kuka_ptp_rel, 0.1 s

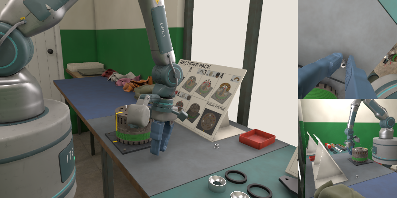R joints -12 44 122 -14 25 -106, 425 54 30, -15 -14 -98, -73 -65 20, 13. Torso joints 255. Camera 328 -632 399, 10 96 -27, 99 -11 0

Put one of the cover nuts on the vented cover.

PTP_REL {A1 -0.11, A2 -1.62, A3 0.29, A4 0.67, A5 1.30, A6 -0.64}
GRIP(7.3)
